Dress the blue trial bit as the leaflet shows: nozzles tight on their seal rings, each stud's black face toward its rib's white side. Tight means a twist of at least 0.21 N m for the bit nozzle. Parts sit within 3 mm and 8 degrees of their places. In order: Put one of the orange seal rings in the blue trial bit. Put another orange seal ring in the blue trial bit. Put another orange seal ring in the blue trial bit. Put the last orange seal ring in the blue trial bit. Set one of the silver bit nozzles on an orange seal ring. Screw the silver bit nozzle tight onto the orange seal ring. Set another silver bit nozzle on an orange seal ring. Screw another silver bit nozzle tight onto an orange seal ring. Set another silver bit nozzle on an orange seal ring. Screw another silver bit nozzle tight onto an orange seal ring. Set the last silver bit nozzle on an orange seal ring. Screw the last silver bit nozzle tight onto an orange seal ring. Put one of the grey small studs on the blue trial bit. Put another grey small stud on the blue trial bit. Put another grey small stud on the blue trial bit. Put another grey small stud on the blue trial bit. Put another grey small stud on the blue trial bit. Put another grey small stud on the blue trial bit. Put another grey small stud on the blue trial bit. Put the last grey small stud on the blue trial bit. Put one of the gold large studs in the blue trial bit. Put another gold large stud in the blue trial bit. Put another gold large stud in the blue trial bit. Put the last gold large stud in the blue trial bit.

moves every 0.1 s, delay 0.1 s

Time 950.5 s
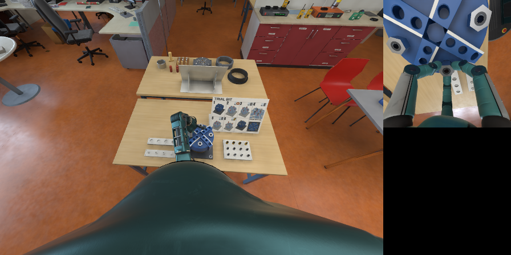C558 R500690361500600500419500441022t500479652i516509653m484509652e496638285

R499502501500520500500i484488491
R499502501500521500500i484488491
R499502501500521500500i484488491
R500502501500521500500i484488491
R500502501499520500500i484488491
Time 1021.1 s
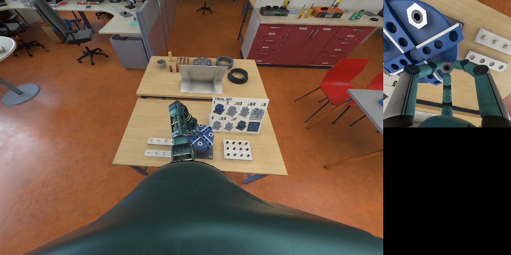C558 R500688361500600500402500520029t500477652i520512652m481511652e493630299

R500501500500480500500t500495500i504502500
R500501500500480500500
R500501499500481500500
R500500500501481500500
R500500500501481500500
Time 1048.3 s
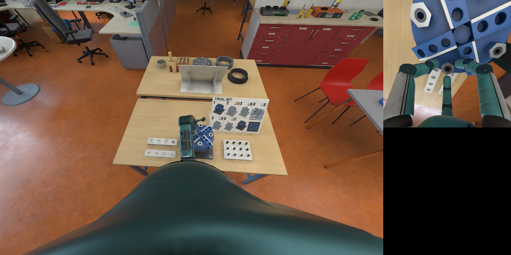C558 R500690361500600500482500402038t500472652i524514652m476514652e500642278

R500501500500498500500
hold
R500500500
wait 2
Rt500505500i496498500m504498500
hold
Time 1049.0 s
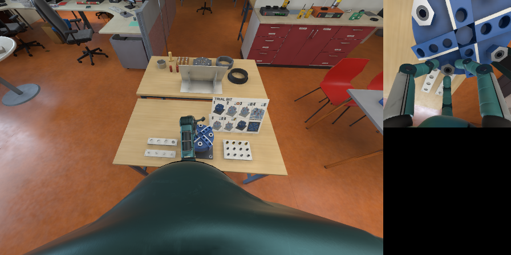C558 R500691361500600500484500401038t500472652i524514652m477514652e500642278

Rt500505500i496498500m504498500
Rt500505500i496498500m504498500
Rt500505500i500500499m504498500
Rt500502499i496498499m503498499
R500501500t500507496i489494495m510494495
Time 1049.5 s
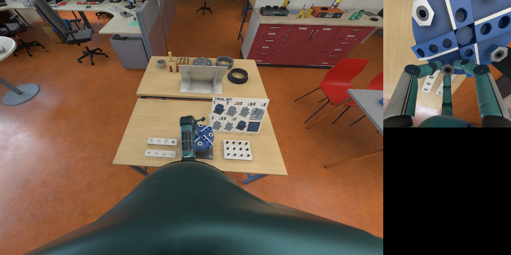C558 R500690361500600500484500401029t500479653i521512653m480511653e500642278

Rt500510495i484491493m514492493
R500500500500502500500
R500500500500506500500i486492493
R500500500500511500500i487493494
R500500500500516500500
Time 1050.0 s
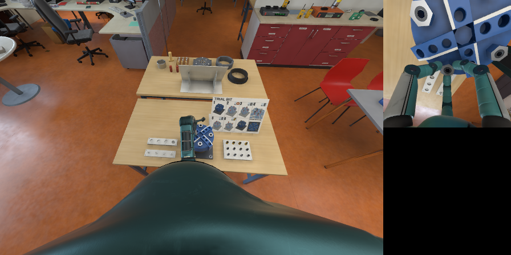C558 R500691361500600500479500402026t500480652i519511652m482511652e500641278

R500500500500519500500
R500500500500520500500
R500500500500520500500
R500500500500520500500
R500500500500521500500
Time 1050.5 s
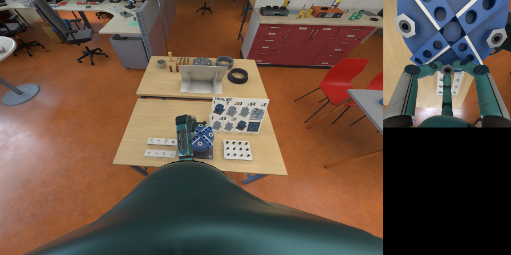C558 R500691361500600500448500415025t500480652i519511652m482511652e498640281

R499500500500521500500
R499500500500520500500
R500500500500520500500
R500500500500520500500t500511495i485492492m514492492
R500500500500520499500
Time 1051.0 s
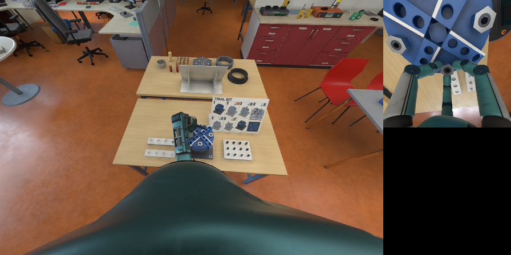C558 R500691361499600500421500439025t500480652i519511652m482510652e496638285

R500499500499520500500
R500499500499520500500i486492493
R500499500500520500500
R500499499500520500500
R500499500500521500500
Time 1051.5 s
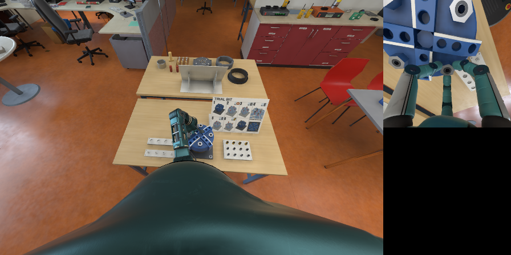C558 R500691361500600500405500470025t500480652i519511652m482510652e494635290

R500499500500521500500t500509496i488493494m512493494
R500499500500520500500
R500499500500520500500t500510496i487492494m513493493
R499499500499520500500t500512495i485491492m515491492
R499499500499521500500t500513494i483490491m517490491
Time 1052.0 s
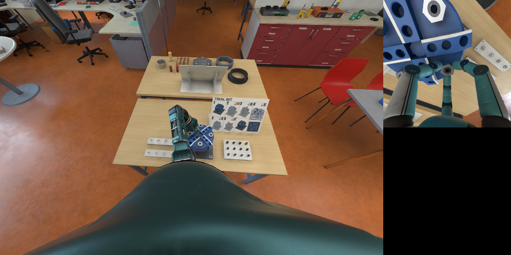C558 R500691361500600501400500506025t500480652i519511652m482510652e493631297

R499499500500519500500i482490490m518490490
R499499500500515500500
R499499499500512500500
R499498499500508500500
R499498499500505500500
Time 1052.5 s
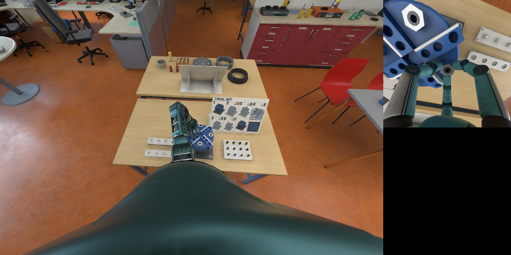C558 R500691361500600500406500533025t500480652i518511652m482510652e493628301

hold
hold
R499497500t500511495i487492493m514492493
R500496500t500504499i495497498m505497498
R499494500500497500500t500499500i501500500m499500500
R499492500500493500500t500499500
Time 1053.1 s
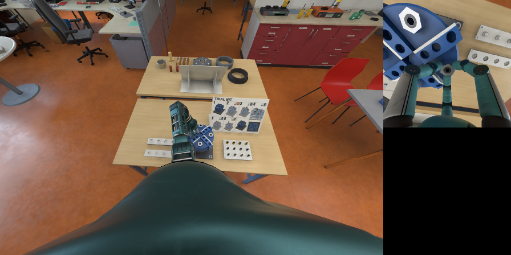C558 R500690360500600500406500535027t500479652i519511652m481511652e493628301

R499494499500487500500t500498499i501501499m499501499
R500499498500483500500i502501500m497502500
R500501499500481500500t500495500i504502500m495503500
R500500500500481500500i503502501m496502501
R500500501500480500500
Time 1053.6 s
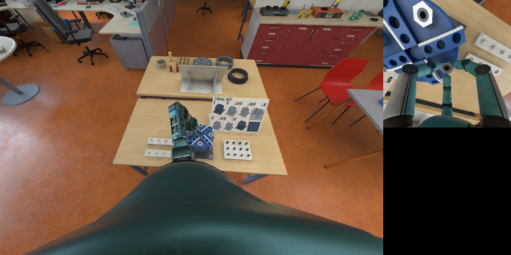C558 R500689361500600500400500509034t500475652i522513652m478513652e493632297

R500500500500480500500
R500500500500481500500t500499500
R500500500500481500500
R500499500501480500500i501500500m499500500
R500500499501480500500
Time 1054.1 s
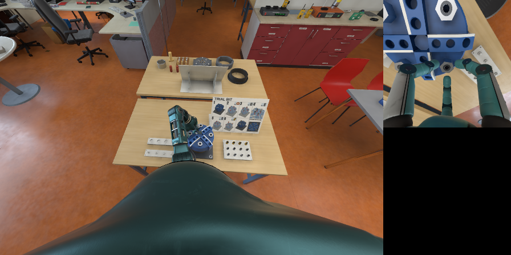C558 R500688361500600500403500475038t500472652i523513653m477514653e494635291

R500500499500481500500
R500500500500481500500
R500499501500481500500
R501500500500480500500
R501500501500480500500
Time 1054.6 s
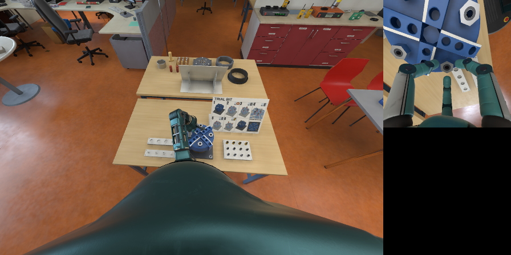C558 R500688361500600500418500443039t500472652i524514653m476514653e496638285

R500501500500481501500
R499500500500481501500
R500500500501481500500
R500500500501480500500
R500500500500481500500
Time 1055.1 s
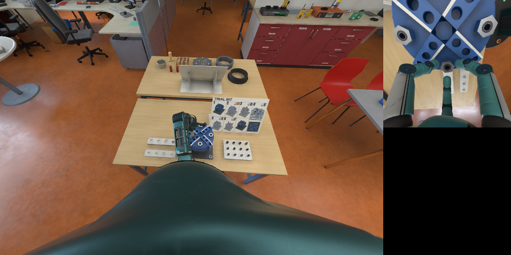C558 R500688361500600500442500419039t500472652i524514653m476514653e498640281

R500502499500482500500
R501504499500483500500
R501505500500487500500
R500504501500492501500
R499503500500495501500
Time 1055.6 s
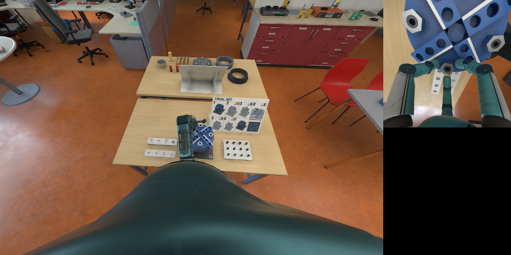C558 R500690361500600500467500405039t500472652i524514653m476514653e499641279

R500502500500497500500
hold
hold
hold
Rt500504500i496498500m505497500
hold
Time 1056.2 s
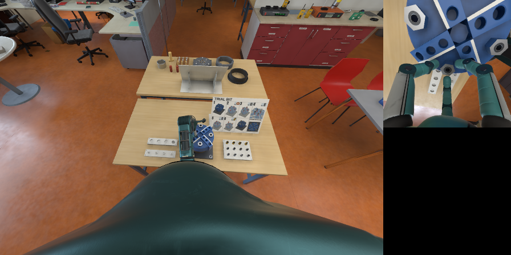C558 R500690361500600500471500404038t500472652i524514652m476514653e499641279

Rt500504501i496497500
Rt500504501i496497500m505497500
Rt500505500i496497500m505497500
Rt500506500i500500499m502499500
Rt500505498i494496497m506496497
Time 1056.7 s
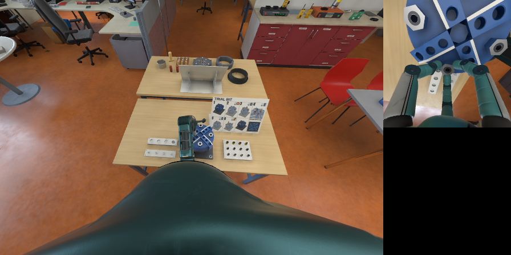C558 R500690361500600500471500404026t500479653i520511653m482510653e499641279

Rt500514493i481489490m518489489
Rt500522487i471483481m529484480
Rt500525486i468482478m531482477
R500499500500502500500
R499499500500505500500
R499499499500510500500m531483478
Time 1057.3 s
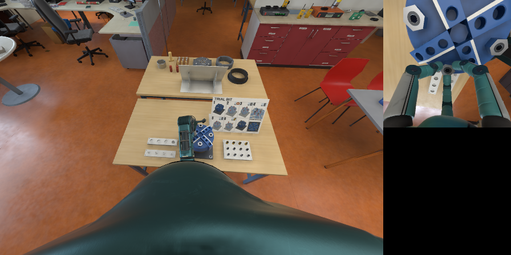C558 R500691361500600500469500405022t500481652i518510652m484510652e499641279

R499499500501515500500
R499499500500519500500
R499499500500521500500
R499499500500521500500
R499499500500520500500
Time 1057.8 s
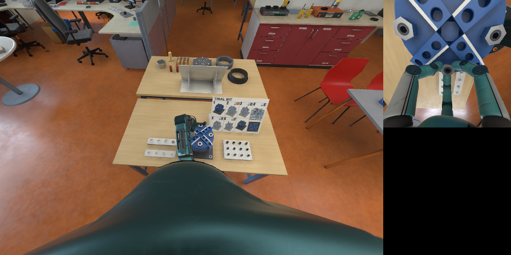C558 R500691361500600500446500416022t500481652i518510652m484509652e498640281

R499499500500519500500
R499499499500516500500
R499499499500512500500
R499499499500509500500
R499499499500506500500
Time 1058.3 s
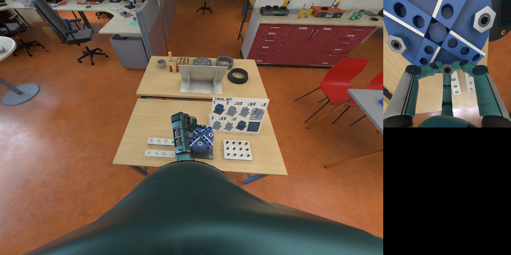C558 R500691361500600500424500435022t500481652i517510652m484509652e496639284

hold
hold
R499499499500503500500i470483479m530484479
R499499499500506500500
R499499499500508500500
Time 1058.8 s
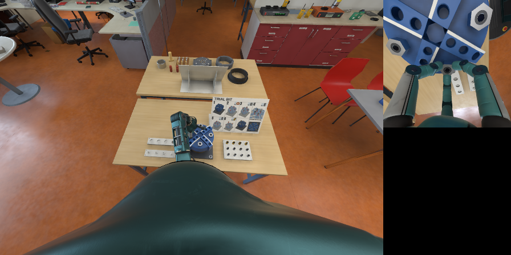C558 R500691361500600500421500438021t500481652i517510652m484509652e496639284

R499499499500510500500
R499499499500511501500
R500499499500512501500
R500499499500510500500
R500499499500508500500
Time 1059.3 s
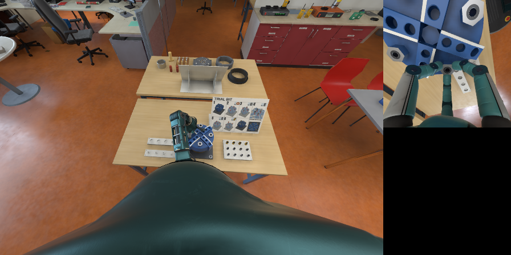C558 R500691361500600500412500452021t500481652i517510652m484509652e495637287

R500499499499506500500
R501500500499505500500
hold
hold
hold
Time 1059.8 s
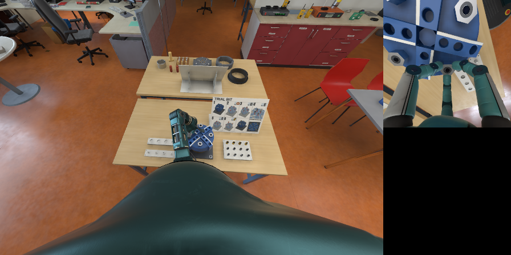C558 R500691361500600500409500458021t500481652i517510652m484509652e495637288

R500500499500502500500t500524486m530484479
R500499499t500513494i483491491m516491491
R500497499t500500501i499500500m501500500
R500494499t500499500i501500500m499500500
R500490499t500499500i501501500m499500500
R500487500t500499499i502501500m499500499
R499485500t500498500i502501500m498501500
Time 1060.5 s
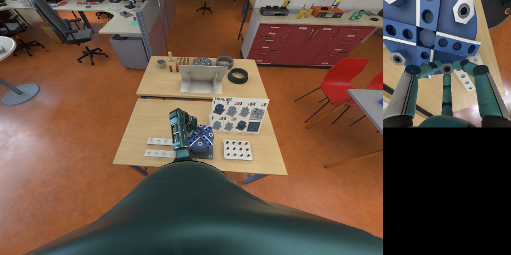C558 R500689361500600500409500459025t500479653i519511652m482510653e495637288

R499483500t500497500m497502500
R499482501
R499486501
hold
R500498500
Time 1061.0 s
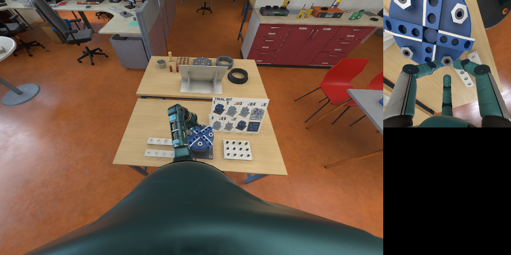C558 R500681361500600500409500459031t500476652i520512652m480512652e494636290

Ri501500500
hold
R506500499500502500500t500494500i505503500m495503500
R518499498500505500500t500489500i510506500m490506500
R532497497500509500500t500485500i514508500m486508500
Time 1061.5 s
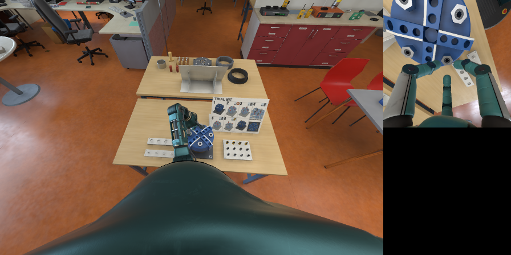C558 R500680361500600500408500460034t500475652i522513652m478512652e495636290

R543495495500511500500t500483500i515509500m485509500
R549495493500513500500t500483500i516509500m484509500
R550496493500514500500t500483500i516509500m484509500
R549497494500514500500t500483500i516509500m484509500
R549500496500513500500t500482500i516509500m484509500
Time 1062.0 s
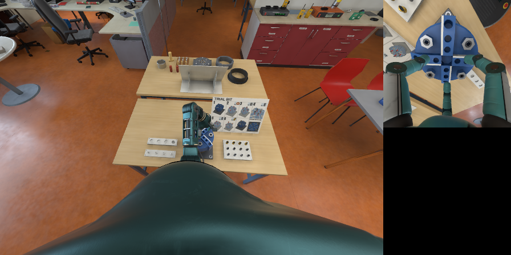C558 R524678358499600500402499481091t500446653i546527653m454527653e504636291

R548501497500513499500t500482500i516509500m484509500
R547499498500513499500t500483500i515509500m484509500
R548498498500513499500t500486500i513508500m487508500
R549499496500513500500
R550501496500513500500t500496500
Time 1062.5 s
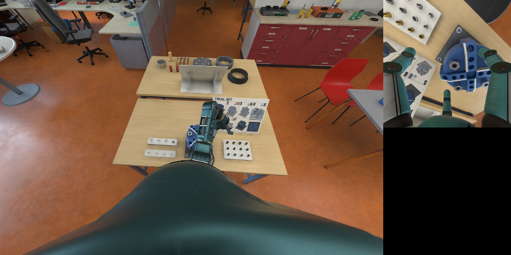C558 R549678356500600500400500504146t500419653i571541653m429541653e515632295

R551501495500513499500
R551501495500513499500
R551501496500513499500
R547501498500512499500
R540502498500511499500
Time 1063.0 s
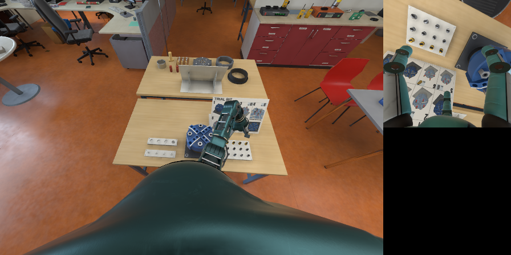C558 R574679354499600500404499527148t500416653i572542653m428542653e529623301

R533502498500509500500
R526501497500507500500
R521500497501505499500
R515500498500504499500
R510500499500503499500
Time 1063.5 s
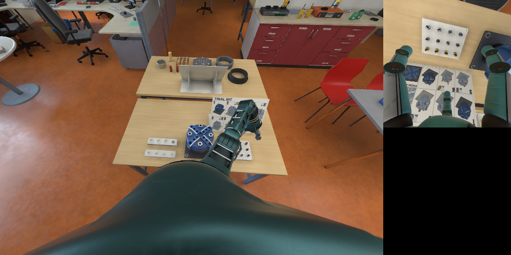C558 R589680352500600500408500540148t500416653i572542653m428542653e538615304

R507500500
R504501500500501500500
hold
hold
hold
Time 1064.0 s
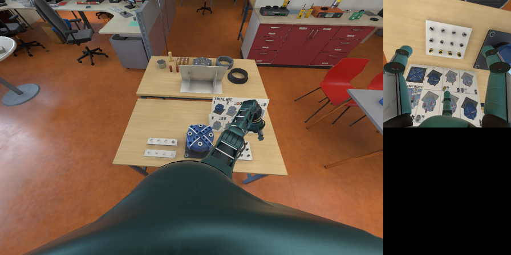C558 R592680352500600500409500542148t500416653i572542653m428542653e539613306

hold
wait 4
R500502500
R500506500e500504500
R500512500e500511499
R500519500e500519499
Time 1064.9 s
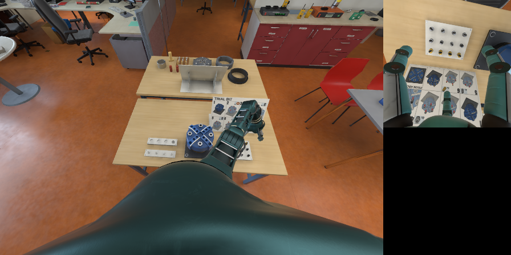C558 R592680352500600500409500542148t500416653i572542653m428542653e539613306

R500525500e500523500
R500529500e500523500
R500528501e500522500
R500526501e500523500
R500523500e500524499
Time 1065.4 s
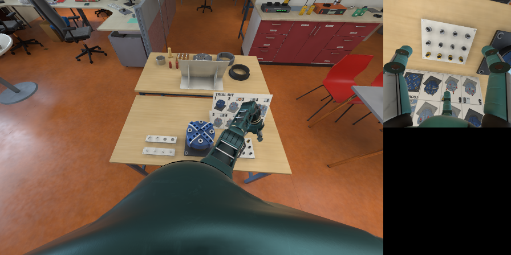C558 R592682352500600500409500542148t500416653i572542653m428542653e540611306

R500523500e500524499
R500522500e500524499
R500523500e500524499
R500524500e500524499
R500524500e500524499
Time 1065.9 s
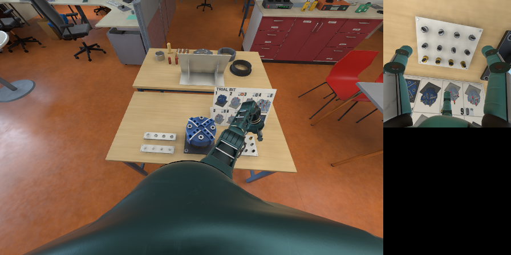C558 R592682352500600500409500542148t500416653i572542653m428542653e540612306

R500522500e500525499
R500519500e499526499
R500515500e499522498
R500508500
hold
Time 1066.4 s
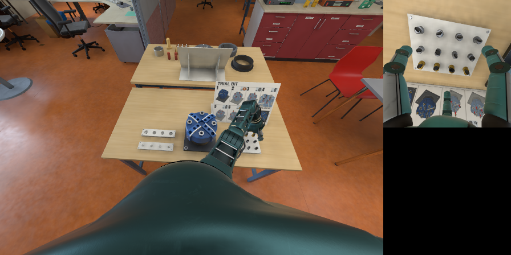C558 R592680352500600500409500542148t500416653i572542653m428542653e539613306

hold
hold
hold
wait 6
R505500496500498500500t500506500i495497500m504497500
R510501492500495500500t500511500i491495500m509495500
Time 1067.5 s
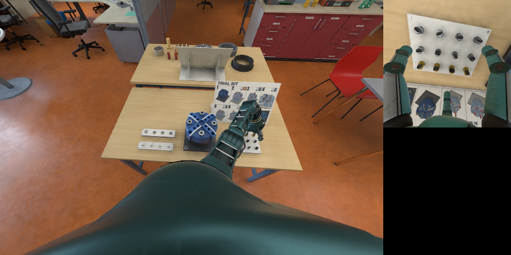C558 R592680352500600500409500542148t500417653i572542653m428542653e539613306

R515502488500492500500t500511499i491495499m509495499
R518502486501490500500t500508499i492495499m509495499
R519502485501490500500t500506499i491495499m509495499
R517503485500490500500t500505500i490494500m510494500
R515503486500489500500t500506500i489494500m511494500
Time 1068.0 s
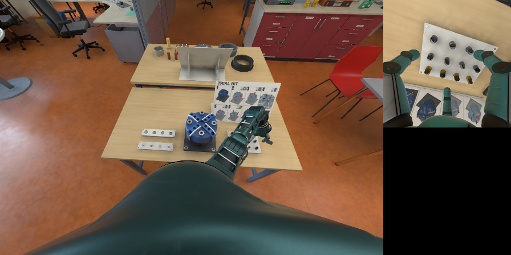C558 R600681346499600500404499528116t500432652i557533652m443533652e542617300

R515504485500489499500t500507500i489494500m511494500
R514505486500490499500t500508500i489494500m511494500
R513505487500490500500t500508500i489494500m511494500
R511506489500491500500t500508500i490494500m510494500
R509507490500492500500t500509500i490494500m510494500
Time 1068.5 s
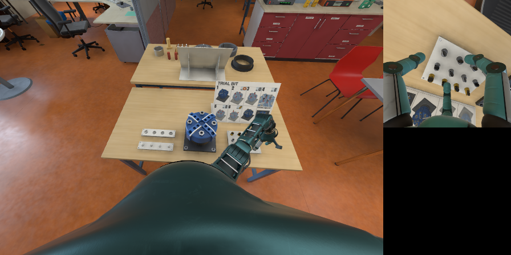C558 R607683339500600500400500509083t500443652i541523652m460523652e544620294

R506508493500494500500t500509500i490494500m510494500
R505507495500496500500t500511500i490494500m510494500
R503506496500497500500t500512500i490494500m510494500
R502505497t500512500i490494500m510494500
R501504498500499500500t500512500i496497500m504498500
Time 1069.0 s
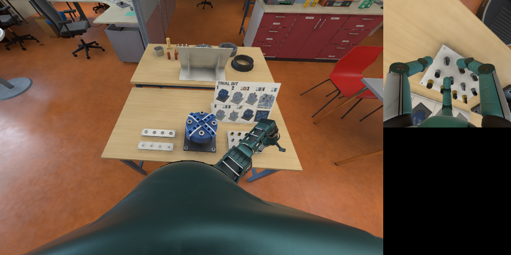C558 R610687336499600500400499501046t500462652i524514653m476514653e545622290

Rt500512500i495497500m504497500
R501501500t500512500
Rt500504498i491495497m509495497
R500500500t500501500i499499500m501499500
Rt500502500i497499499m502499499
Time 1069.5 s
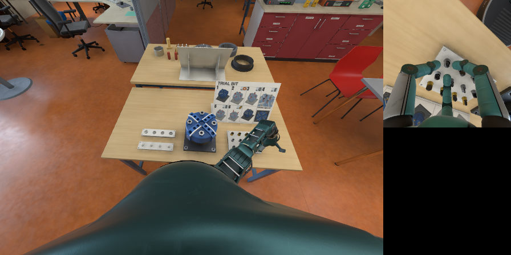C558 R610688335499600500400499500026t500475651i516509651m483510651e545622290

Rt500512496i488493494m511493494
Rt500502501i502501501m498501501
hold
hold
Ri504502501
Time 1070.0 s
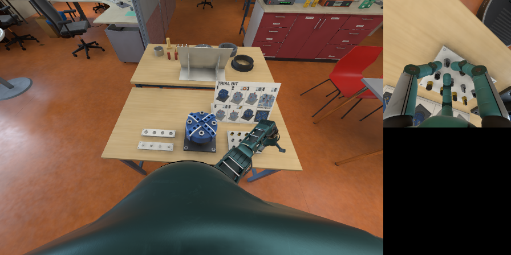C558 R610688335499600500400499500024t500478653i517510652m483510652e545622290

hold
R500502500
R500505500
R500507500
R501509500
R501510501
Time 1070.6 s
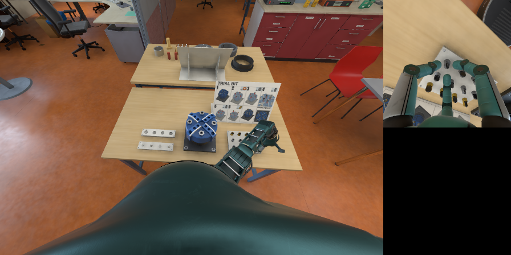C558 R610690335499600500400499500028t500477653i519511652m481511652e546621291

R500511500
R499509500
R500507499
R500504500
R500504500
